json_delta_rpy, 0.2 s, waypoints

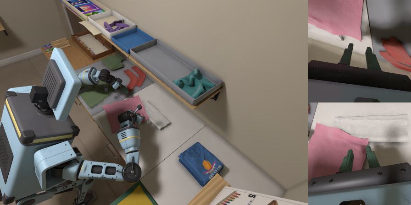R 622 -166 840, 68 20 -71, 27 -96 -2, 33. L 688 110 839, 54 -46 -71, 43 87 -24, 33. Base. Camera 194 -767 1831, 44 49 -75, 77 -64 3

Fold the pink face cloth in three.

{"right": {"position": {"x": -14.2, "y": 3.1, "z": 4.4}, "rotation": {"roll": 4.3, "pitch": 4.8, "yaw": -5.3}}, "left": {"position": {"x": -15.0, "y": 3.9, "z": 5.2}, "rotation": {"roll": -1.6, "pitch": 5.8, "yaw": 4.4}}, "base": {"forward": 0.1, "left": 0.0, "turn_left": 0.0}}
